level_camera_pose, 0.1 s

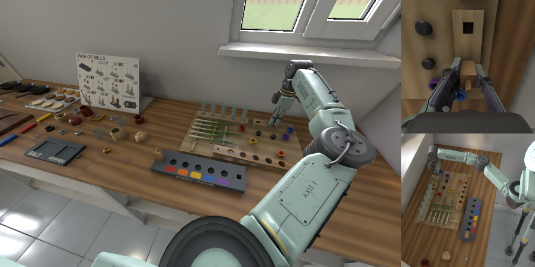R 374 446 544, 0 100 0, 24 0 97, 23. Base. Camera 501, 0 71 71, 100 0 0
R594611386500600500524500597023 B500500500

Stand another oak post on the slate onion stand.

R593603385500600500524500597001
